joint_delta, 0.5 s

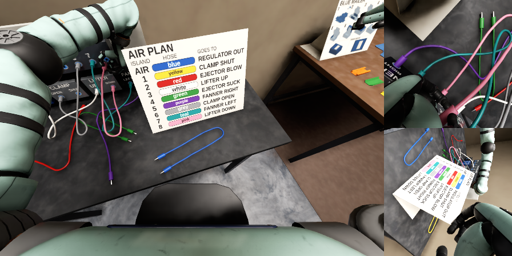R joints 57 107 -26 96 158 -79 -68, 484 -391 338, 64 -6 -77, 0 100 -8, 12, tips 14 22 91, 14 57 91, 5 37 62. L joints 98 40 -87 48 137 -147 11, 575 333 170, -33 90 -27, -5 27 96, 3, tips 15 -27 90, 15 -48 91, 6 -38 52. Torso joints 224. Base. Head 0 52. Camera 143 -1 480, 49 0 -87, 0 -100 0

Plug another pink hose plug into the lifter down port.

R500500500500500500500501t500500500i500500500m500500500 L501487505474493498488497t501493497i501506497m500500500 B500500500
